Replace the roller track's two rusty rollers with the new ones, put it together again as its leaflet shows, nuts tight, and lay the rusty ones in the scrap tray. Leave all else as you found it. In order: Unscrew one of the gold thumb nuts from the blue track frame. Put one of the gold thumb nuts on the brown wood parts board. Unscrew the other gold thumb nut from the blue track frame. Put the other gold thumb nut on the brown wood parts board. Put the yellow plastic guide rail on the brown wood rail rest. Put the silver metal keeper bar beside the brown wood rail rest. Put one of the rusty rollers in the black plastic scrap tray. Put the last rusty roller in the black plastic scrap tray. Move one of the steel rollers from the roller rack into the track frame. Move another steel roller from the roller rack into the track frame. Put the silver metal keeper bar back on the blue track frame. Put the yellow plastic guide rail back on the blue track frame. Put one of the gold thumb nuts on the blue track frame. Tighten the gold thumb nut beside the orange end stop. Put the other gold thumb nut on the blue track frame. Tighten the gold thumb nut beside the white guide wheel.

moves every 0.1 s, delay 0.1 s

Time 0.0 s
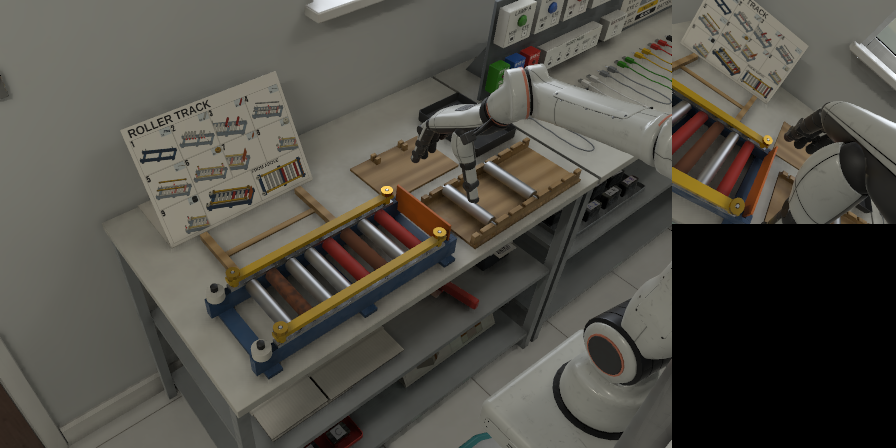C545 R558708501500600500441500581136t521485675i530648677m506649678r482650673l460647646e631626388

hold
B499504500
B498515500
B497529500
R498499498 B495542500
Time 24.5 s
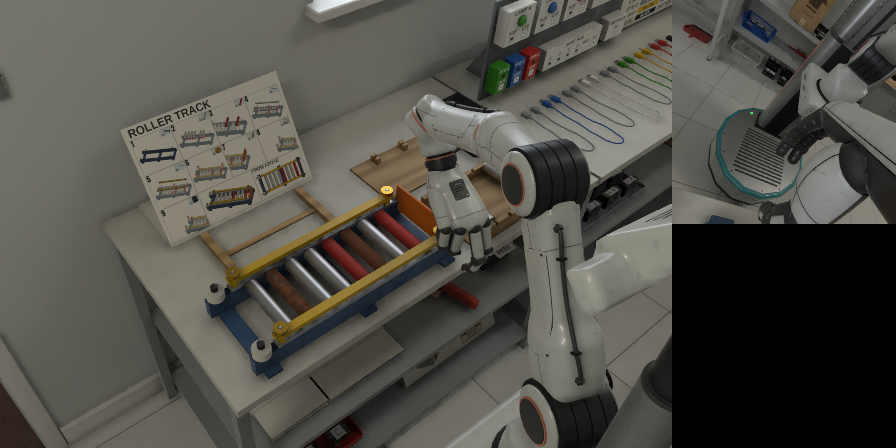C545 R567745481499600500544500410069t524523677i534613678m509614678r486557593l470556584e575642418

R465498518t498497500
R487500532t497498500
R511501530
R514500508
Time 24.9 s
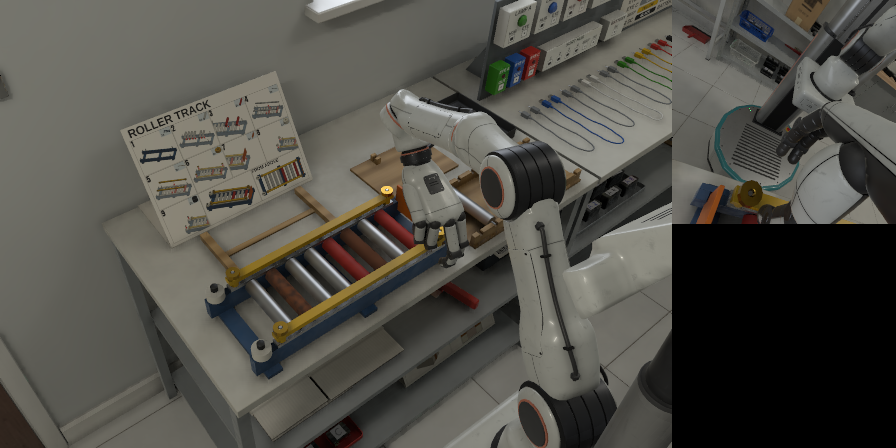C545 R558745488501600499544499410072t522520677i534613678m508614678r486557593l470556584e570646423

R506499485
R509498477
R519498482t501504500
R527498496t504506500
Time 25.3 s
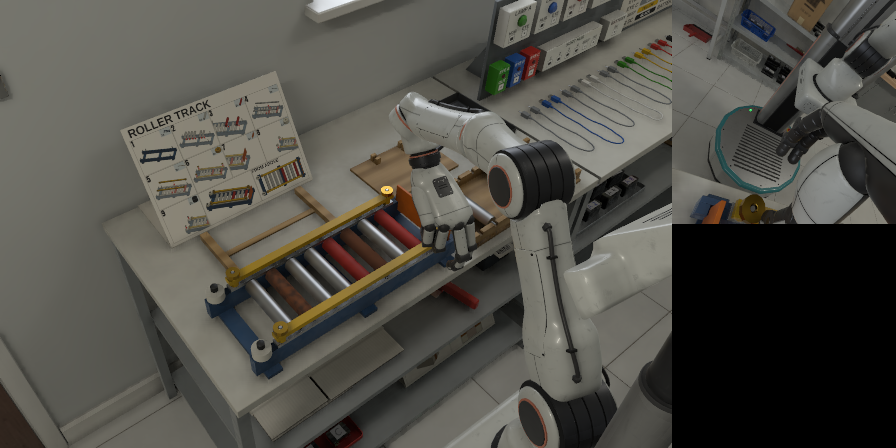C545 R562745483500600500544500410075t518517677i534613678m508614678r486557593l470556584e572644421

R526499505
R508500495t512502500
R489499481t521503501
R473499493t521505501
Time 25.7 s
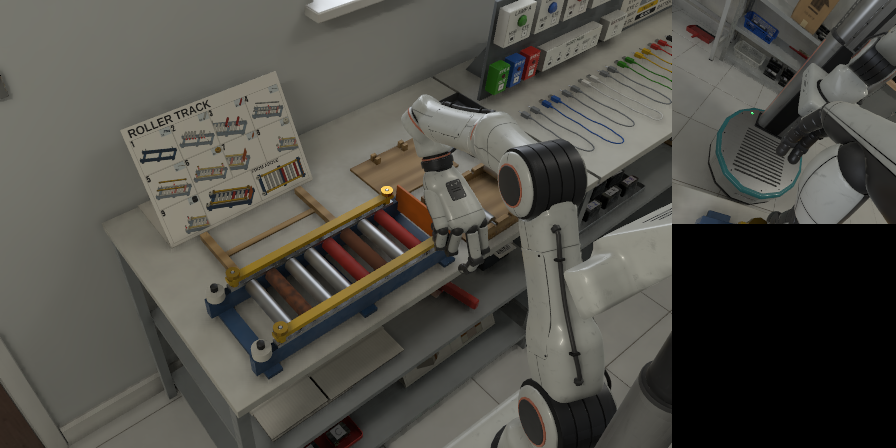C545 R566745481499600500545500411072t517520676i534613678m509614678r486557593l470556584e575641418

R465499517t502500500
R479500530t496498500
R499500530t494497500
R516500522
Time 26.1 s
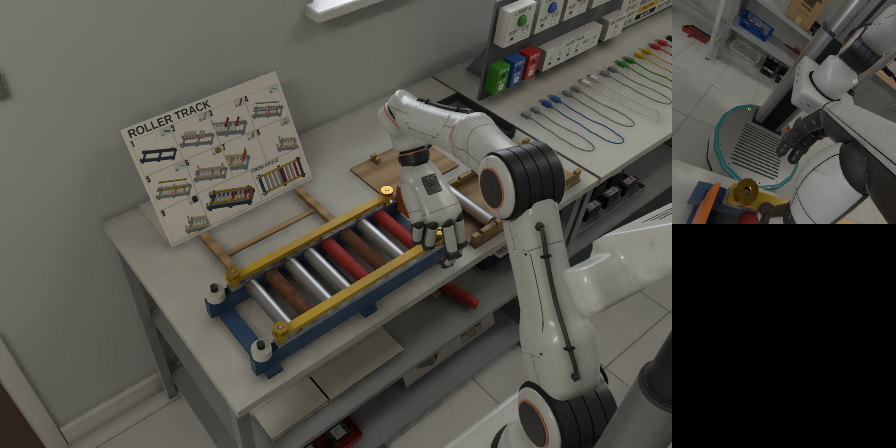C545 R556745487501600499544499410071t524521676i534613678m508614678r486557593l470556584e570646422

R522500513t498503500i500497500m500497500
R513499511t499502500i500499500m500499500
R501499512t500506500i500497500m500497500r500501498l500500499
R495500513t501511499i499495500m500495499r500500496l500500496
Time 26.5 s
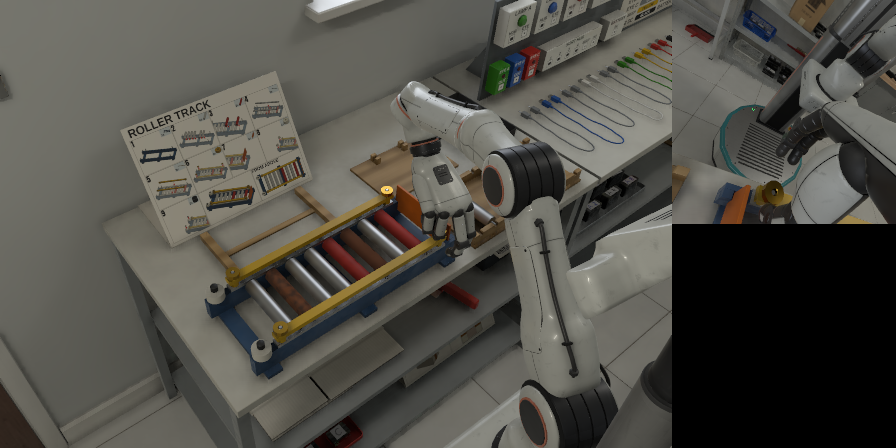C545 R561745494500600499544499410068t521522676i534611678m508612678r486557593l470556584e571650427

R495499512t501511499r500500496l501500496
R497499506t499501500i500497500m500497500r500500502l500500502
Rt499502501i501493500m500493501
Rt499507501i501489500m501490501
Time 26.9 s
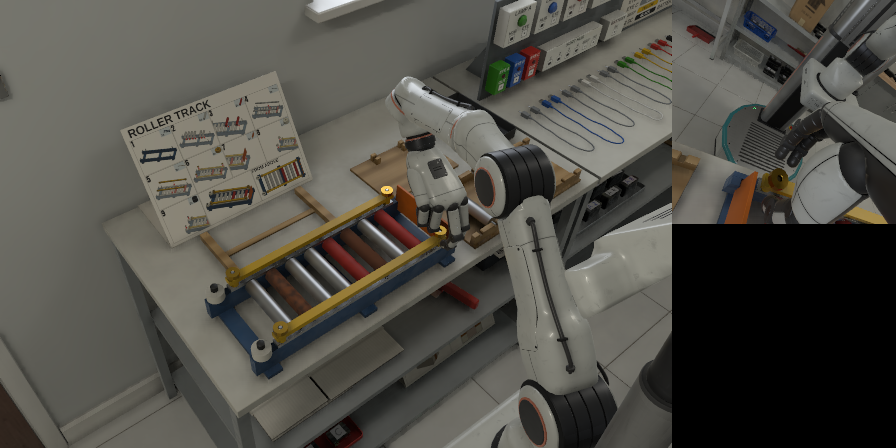C545 R560745498500600499544499410055t522530676i533606678m508607677r486557592l470556583e570654431

Ri500489500m501489500
Rt500502500i500499500m500498500
Rt501507498i499497499m500496498r500500497l501500497
Rt500503500i500497500m500496500r500500501l501500500
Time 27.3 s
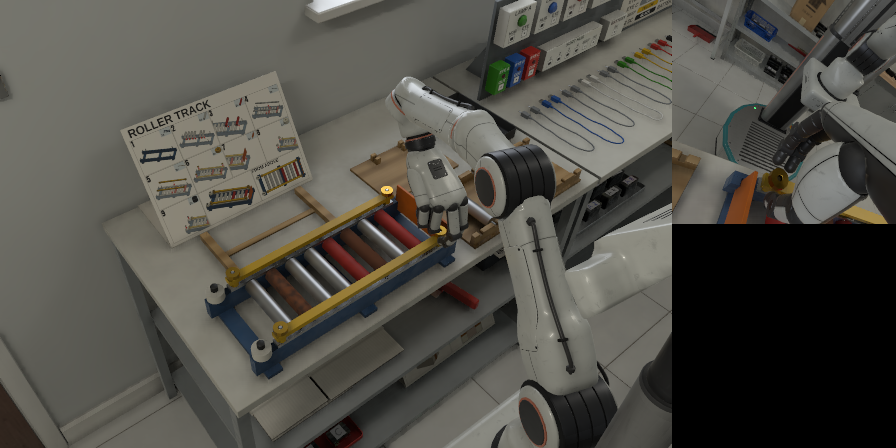C545 R560745498500600500544500410039t521537676i534597678m509597678r486557593l469556585e570654431

Rt500503500i500497500m500497500r499500500l501500500
Rt500506499i500496500m500496500r500501497l500500498
Rt500499500i500501500m499500500r500500501l500500501
Rt500504499i500498499m500497499r500500499l501500500
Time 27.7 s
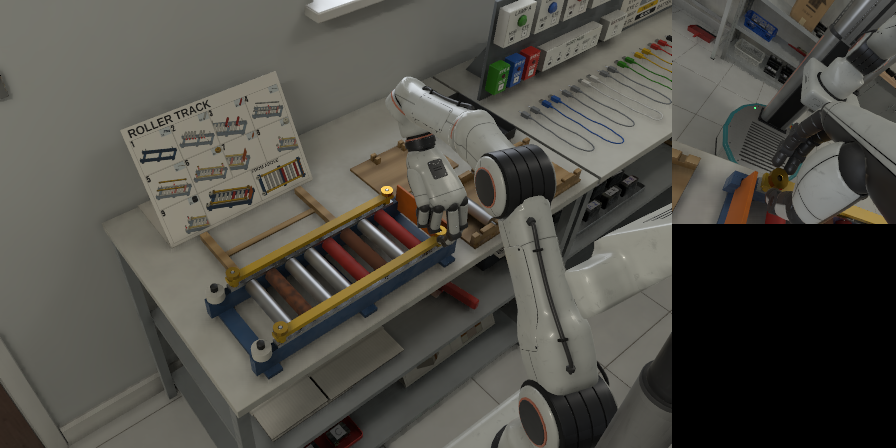C545 R560745498500600500544500410028t522543675i533592677m509592677r486558591l470556582e570654431

Rt499497501i500500501m500499500r500500503l500500502
R500499500t500504501i500493501m500493501r500500501
Rt500508501i500490501m500490501
Rt500501500i500498499m500501500
Rt500502498i499498498m500500498r500500499l501500499
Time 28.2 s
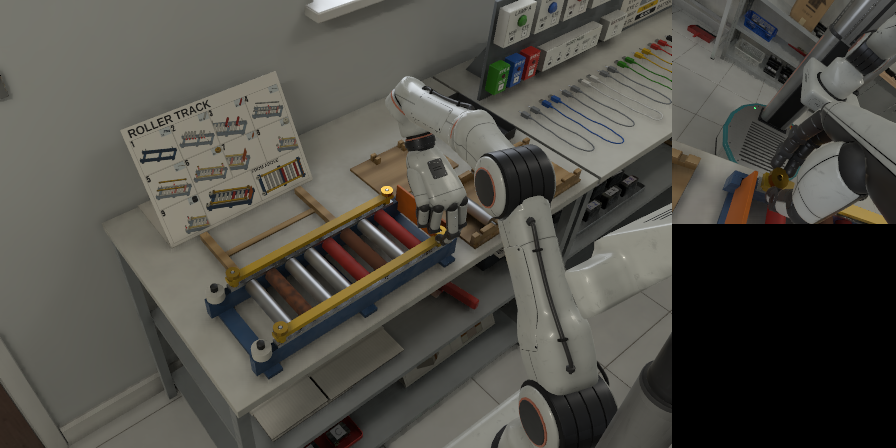C545 R559745498500600500544500410022t522545677i534589679m509588679r486557594l469556584e570654431

R501500500t501509496i499496497m500498497r500500496l501501496
Rt501511497m500495498
Rt501507499i499496499m500496499r500500496l501501496
Ri499495499r500500496l501501497
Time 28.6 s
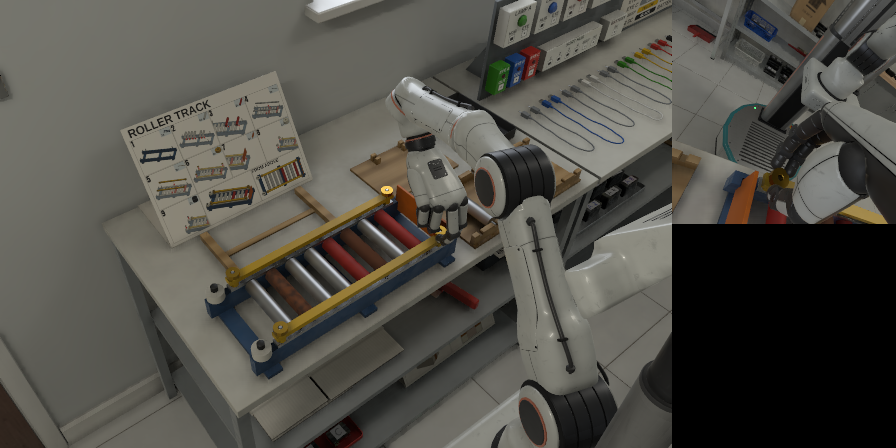C545 R560745498500600500544500410021t521547675i534589677m509588677r486557590l470557581e570654431

Rt501508498m500495499r500500496l501501497
Rt501509498i499494499r500501496l500501497
Rm500494498r500501496l500501497
Rt501510498i499494499r500501496l500501497
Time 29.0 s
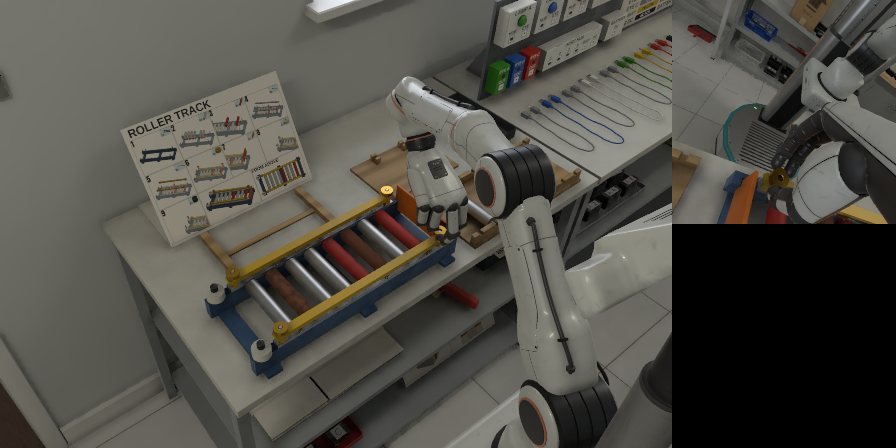C545 R560745498500600500544500410020t521547676i534589678m509588678r486558586l470558577e570654431

Rt501511497r499501496l500501497
R501498499i499493498l500501497
R501497499r499502498
R501495499t502512496m499494497
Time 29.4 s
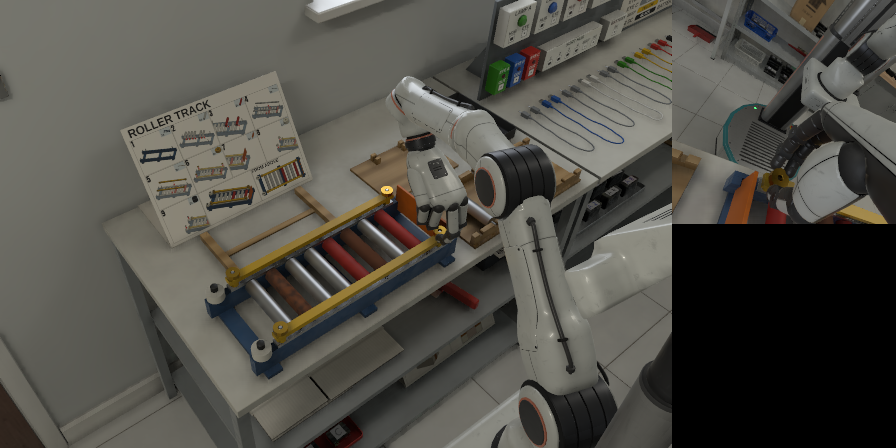C545 R560745498500600500544500410020t521547676i534588678m509588678r486559581l469559573e570654431

R501492499t502514496i499493498m499493497r500502499
R501490499t502515496i499492498m500492497
R500490499
R500493499
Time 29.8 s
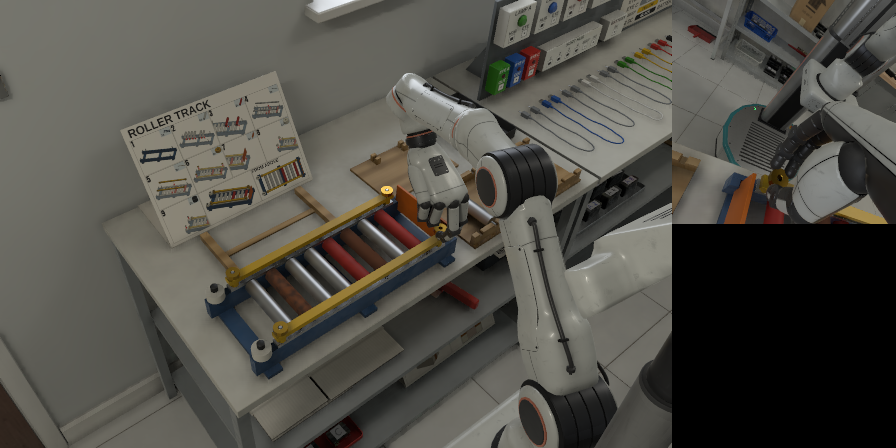C545 R560742498500600500544500410019t522547676i534588678m508587677r486561580l469560572e570653430

R500495499
R501497499
hold
hold
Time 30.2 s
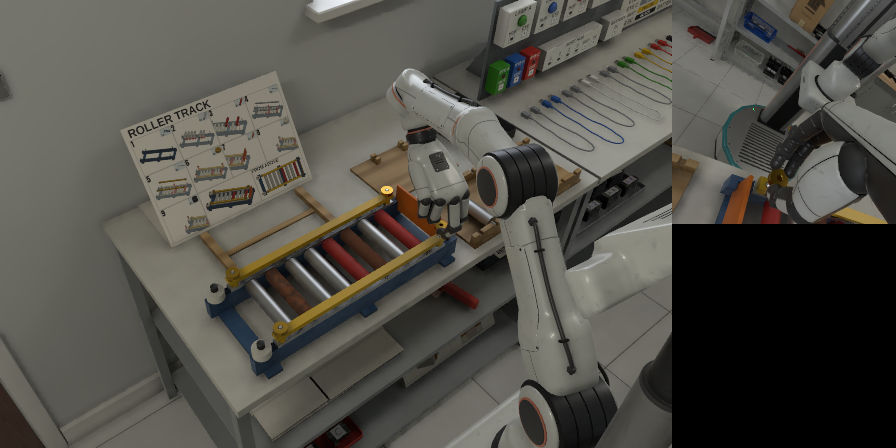C545 R560740498500600500544500410019t522547676i534587678m509587677r486561580l469560572e570653430

R500499499
R500499501500498500500
R498498513500486500500
R497497528500473500500
R495496541501461500500
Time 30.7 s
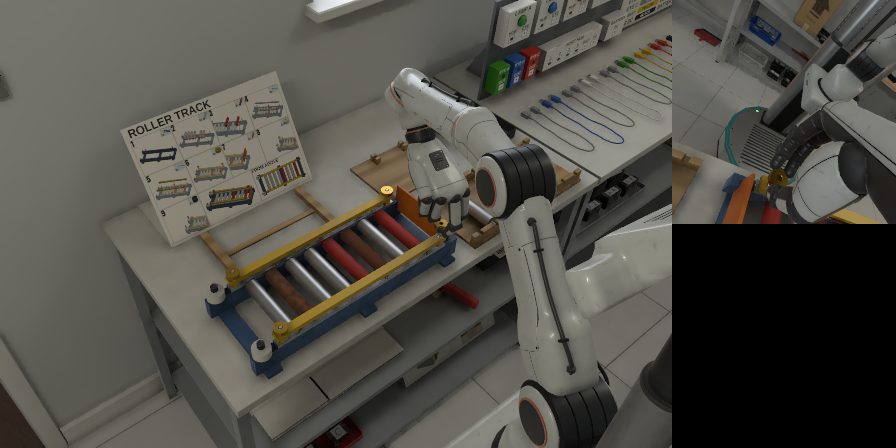C545 R560740501500600500551500414019t522547676i535587678m509587677r486561580l469560572e569654431

R495496547501455500500
R495496551501451499500
R497498551502452499500
R496501551502452500500
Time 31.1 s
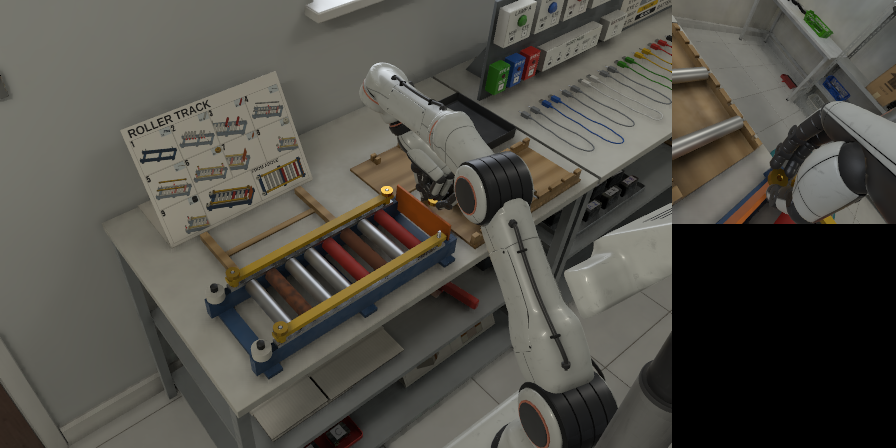C545 R558739520500600498592499462019t522547676i535587678m509587677r486561580l469560572e563661434

R496505552503451501500
R496510551503452501500
R496513548504454501500
R494517548504454502500
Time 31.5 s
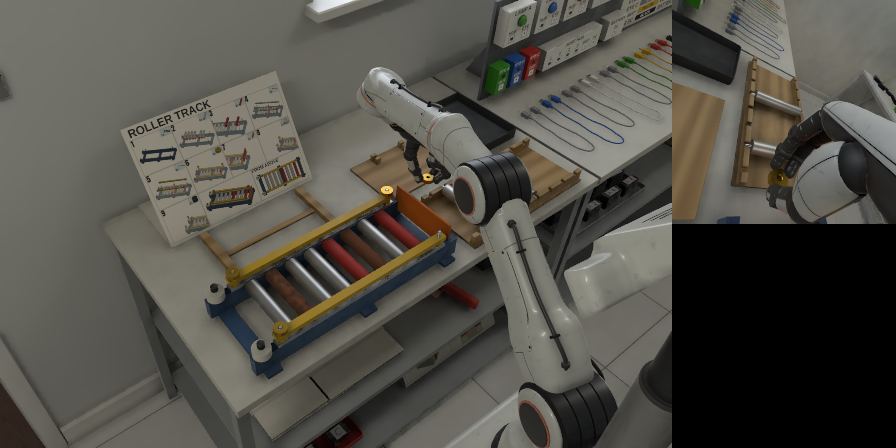C545 R557742543501600497595500533019t522547676i535587678m509587677r486561580l469560572e563660434

R492520547503455502500
R494522544503457502500
R496520538504462502500
R498517535504466502500
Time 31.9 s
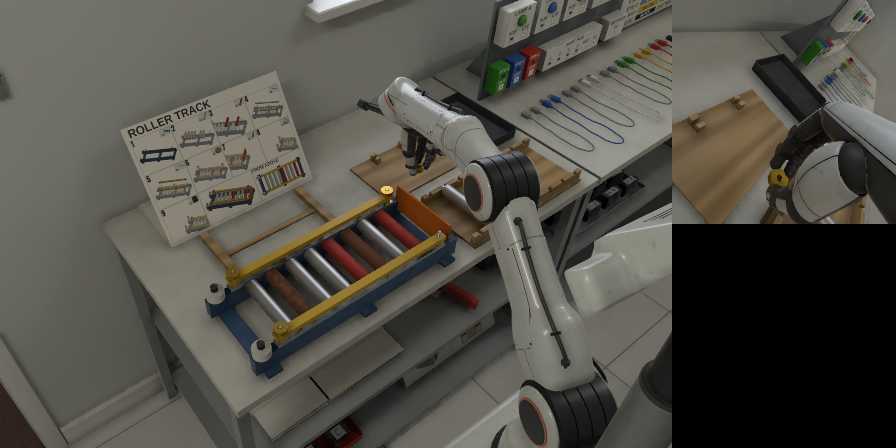C545 R554752563502600496553502585019t522547676i535587678m509587677r486561580l469560572e568663438

R498515531504471502500
R500511526504477502500
R501504514503487502500
R501499505
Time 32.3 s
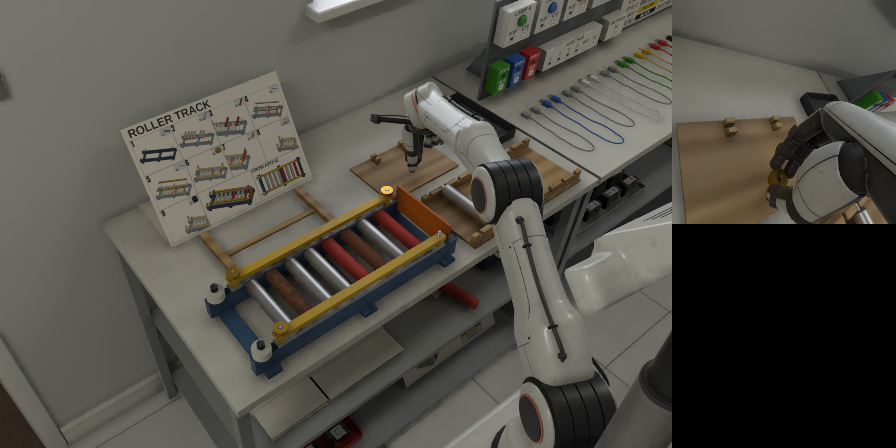C545 R553759576502600498512501599019t522547676i535587678m509587677r486561580l469560572e573671445

R500498500502500502500
hold
R500501499t500515495i498492497m500494498
R499510499501500501500
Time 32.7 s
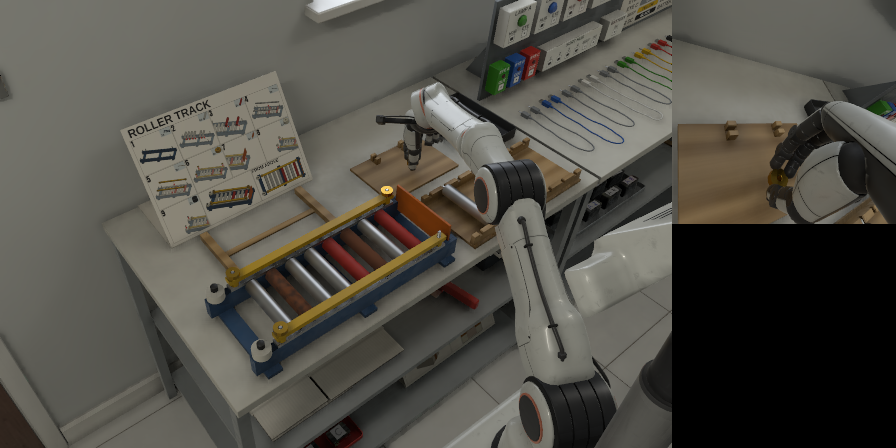C545 R553759578500600500508500600019t522547676i535587678m509587677r486561580l469560572e574672445

R498518499
R498517499
R498509500
R499503499
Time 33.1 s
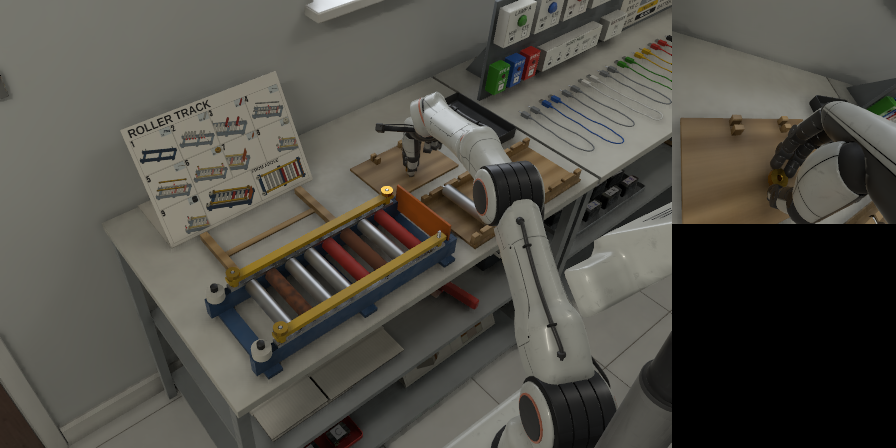C545 R552765578500600501508499600019t522548676i534587678m509588678r486561580l469560572e574673446

R500502498t501510497i499494498m500495498
R500501498t500503500i500498500m500498500
R500501499t500499500i500501500m500501500
Rt500499500i500502500m500502500
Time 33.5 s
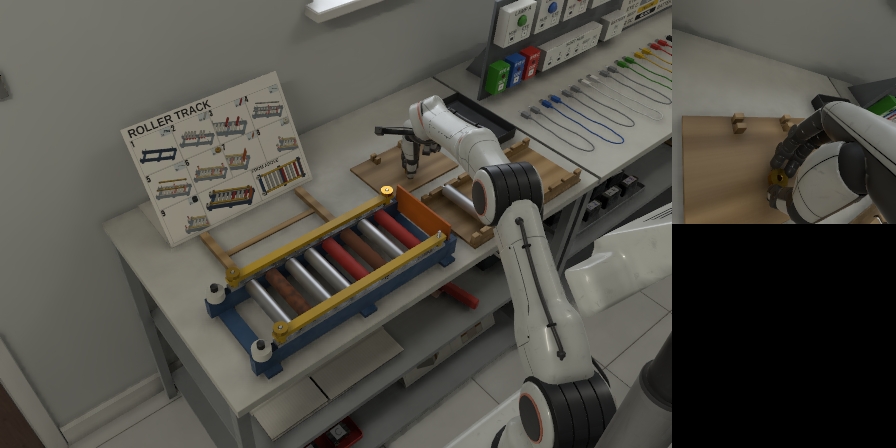C545 R552767578500600501508499600019t522547676i535588678m509588678r486561580l469560572e574674446

Rt500499500i500502500m500503500
Rt500498500i500503500m500503500
Rt500495500i499505500m500505500r500499502l500499502
Rt500493500r500499505l501497504
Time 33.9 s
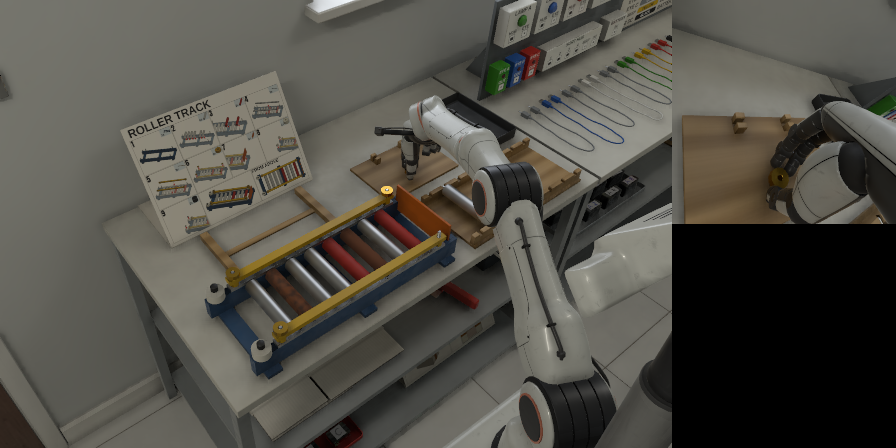C545 R552767578500600501508499600024t522545676i535590678m509591678r486561580l469560572e574674446

Rt500492500r500498505l501497508
R500496498500501500500t500493501r500498509l500499505
R498485493500502500500t500495501l500499503
R493472486500504500500t500499501r500499507l500500502
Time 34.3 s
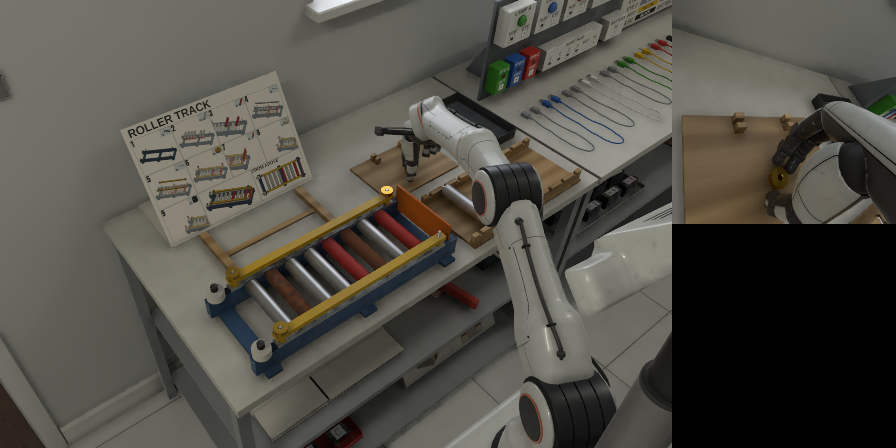C545 R552767578500600501509499600036t521537676i534595678m509595678r486558586l469557579e574674446

R485464473500509500500t500502500r500500503l501500502
R479465460500514500500t500503500r500500503l501500502
R475464452500516500500r500500501l501500502
R475464451499517499500l500500502
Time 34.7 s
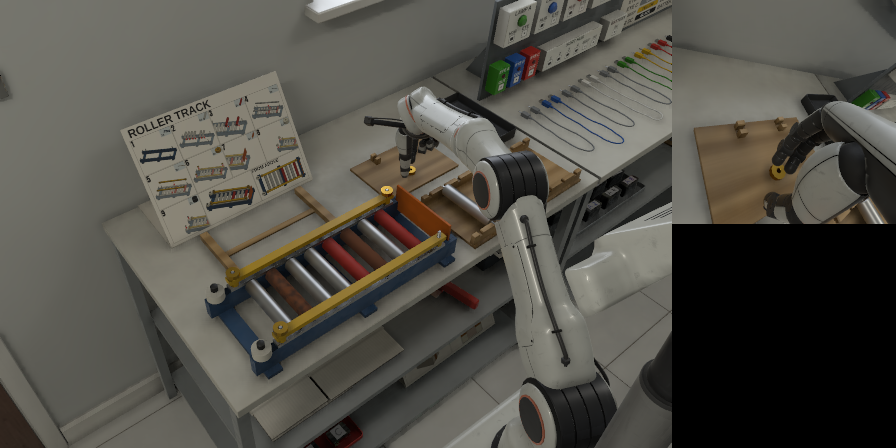C545 R546754568498600502521499598036t521537677i534595678m509595678r486557593l469556581e571661437

R474468450498517499500l500500502
R472472449498518499500l500499502
R472477448498518499500
R471482446497518499500
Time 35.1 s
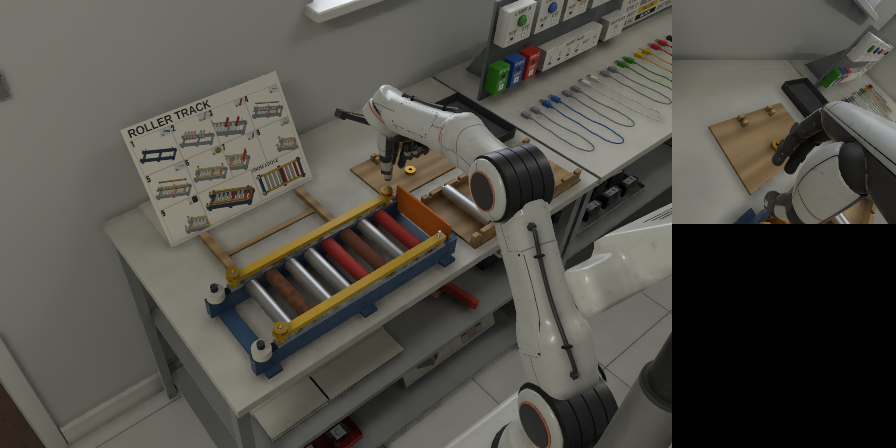C545 R535741547498600503546498589035t521538677i534595678m509595678r486557594l469556584e566647422

R470489445497519499500
R470494445498519499500
R470497443498519499500
R471498443497519500500
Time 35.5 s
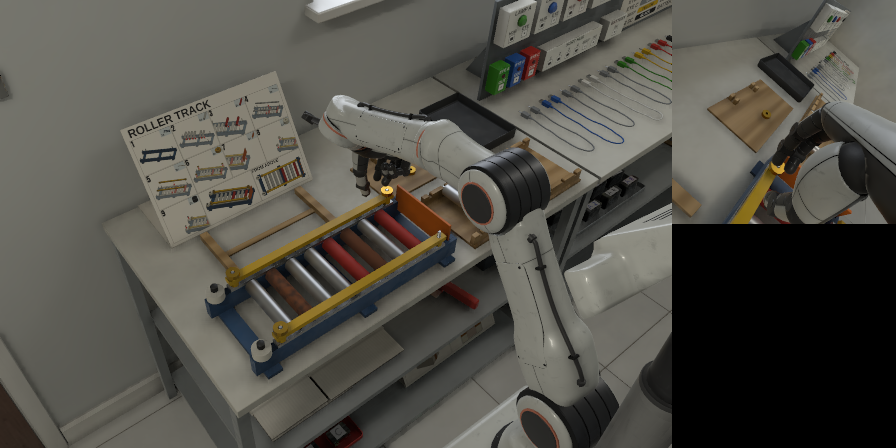C545 R522735523499600503569499572035t521538677i534595678m509595678r486557594l469555585e560642412

R470501444497520500500
R471502445497520500500
R471502444498519500500
R472501443498519500500
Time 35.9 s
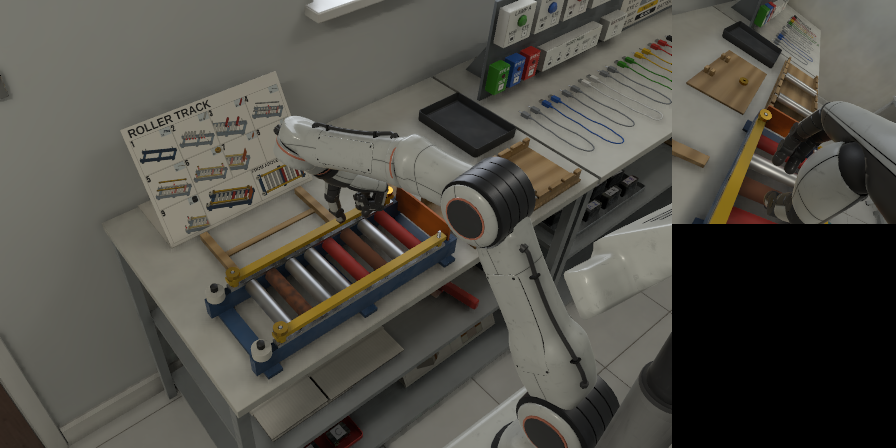C545 R509735499499600503587500549035t521538677i534595678m509595678r486557594l469555585e553642406

R472501441497520500500
R471502442497520500500
R470502443498520500500
R470503443498519500500
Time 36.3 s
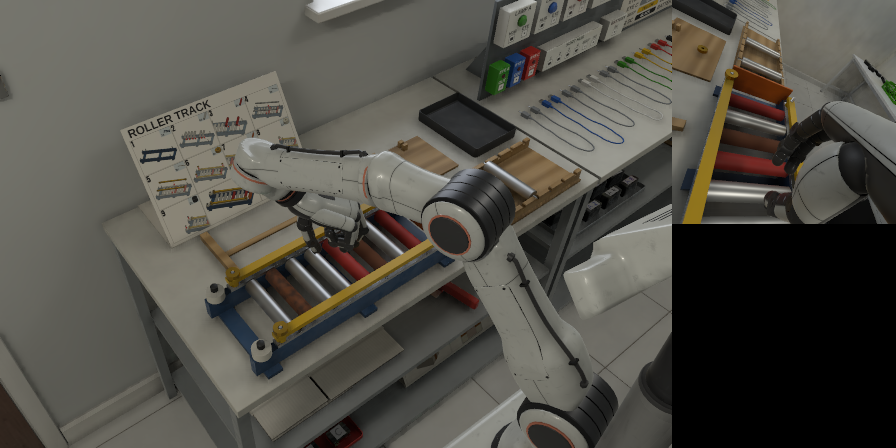C545 R497736474500600503598500521035t521538677i534595678m509595678r486557594l469555585e546644401

R471503444498519501500
R472503445498520501500
R472504446497519501500
R475505451497517501500
